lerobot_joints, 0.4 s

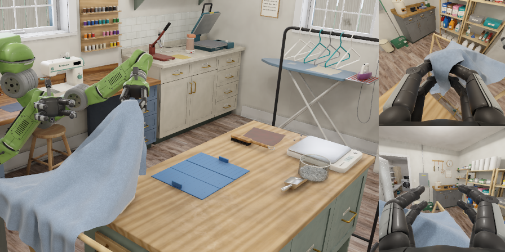R joints -52 19 35 90 72 85 -80, 573 45 1448, 91 -36 18, -38 -93 4, 65, tips 18 -41 147, 18 40 147, -18 40 147, -18 -40 147. L joints 27 42 67 21 105 -127 85, 676 266 1418, 53 -68 -50, -79 -61 0, 0, tips 18 7 147, 18 -8 148, -18 -6 148, -18 10 148. Torso joints 826. Camera 1706 -711 1924, -58 73 -36, 77 64 5
{"right_j1.pos": -51.9, "right_j2.pos": 18.7, "right_j3.pos": 34.7, "right_j4.pos": 89.9, "right_j5.pos": 72.0, "right_j6.pos": 85.4, "right_j7.pos": -79.8, "right_grip.pos": 51, "right_thumb_x.pos": 18.4, "right_thumb_y.pos": -40.9, "right_thumb_z.pos": 146.8, "right_index_x.pos": 18.4, "right_index_y.pos": 40.0, "right_index_z.pos": 146.8, "right_middle_x.pos": -18.4, "right_middle_y.pos": 40.0, "right_middle_z.pos": 146.8, "right_ring_x.pos": -18.4, "right_ring_y.pos": -40.0, "right_ring_z.pos": 146.8, "left_j1.pos": 27.4, "left_j2.pos": 42.1, "left_j3.pos": 66.9, "left_j4.pos": 21.4, "left_j5.pos": 105.5, "left_j6.pos": -127.0, "left_j7.pos": 84.8, "left_grip.pos": 0, "left_thumb_x.pos": 18.2, "left_thumb_y.pos": 7.0, "left_thumb_z.pos": 147.3, "left_index_x.pos": 18.4, "left_index_y.pos": -7.8, "left_index_z.pos": 147.8, "left_middle_x.pos": -18.4, "left_middle_y.pos": -5.7, "left_middle_z.pos": 148.0, "left_ring_x.pos": -18.4, "left_ring_y.pos": 9.8, "left_ring_z.pos": 147.6, "t1.pos": 826.2}

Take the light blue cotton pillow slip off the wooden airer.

{"right_j1.pos": -53.8, "right_j2.pos": 11.3, "right_j3.pos": 33.7, "right_j4.pos": 91.3, "right_j5.pos": 69.6, "right_j6.pos": 73.3, "right_j7.pos": -86.3, "right_grip.pos": 52, "right_thumb_x.pos": 18.4, "right_thumb_y.pos": -40.8, "right_thumb_z.pos": 146.8, "right_index_x.pos": 18.4, "right_index_y.pos": 40.3, "right_index_z.pos": 146.8, "right_middle_x.pos": -18.4, "right_middle_y.pos": 40.3, "right_middle_z.pos": 146.8, "right_ring_x.pos": -18.4, "right_ring_y.pos": -40.3, "right_ring_z.pos": 146.8, "left_j1.pos": 27.4, "left_j2.pos": 42.1, "left_j3.pos": 66.9, "left_j4.pos": 21.4, "left_j5.pos": 105.4, "left_j6.pos": -126.9, "left_j7.pos": 84.7, "left_grip.pos": 0, "left_thumb_x.pos": 18.4, "left_thumb_y.pos": -28.1, "left_thumb_z.pos": 122.2, "left_index_x.pos": 18.4, "left_index_y.pos": 39.6, "left_index_z.pos": 108.2, "left_middle_x.pos": -18.4, "left_middle_y.pos": 42.2, "left_middle_z.pos": 106.7, "left_ring_x.pos": -18.4, "left_ring_y.pos": -39.2, "left_ring_z.pos": 108.4, "t1.pos": 826.3}
